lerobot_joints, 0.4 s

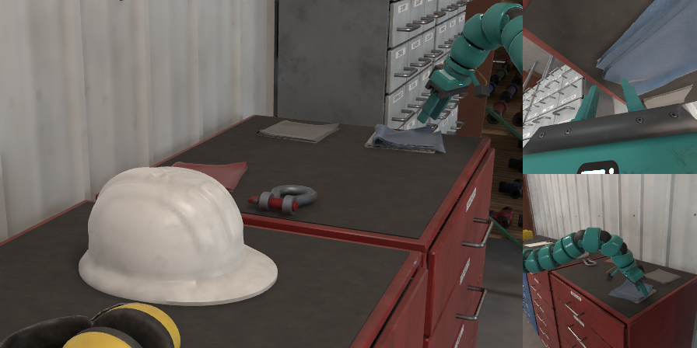R joints 112 28 -6 9 15 -31 -31, 28 -955 49, 21 -43 -88, 90 43 1, 41. Torso joints 872. Camera 1074 579 458, -36 -89 -29, -93 38 1
{"j1.pos": 111.5, "j2.pos": 27.5, "j3.pos": -6.2, "j4.pos": 8.6, "j5.pos": 14.7, "j6.pos": -31.0, "j7.pos": -30.8, "grip.pos": 37, "t1.pos": 871.8}

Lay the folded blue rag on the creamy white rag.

{"j1.pos": 115.6, "j2.pos": 27.7, "j3.pos": -8.2, "j4.pos": 7.3, "j5.pos": 18.3, "j6.pos": -29.6, "j7.pos": -39.3, "grip.pos": 37, "t1.pos": 873.1}
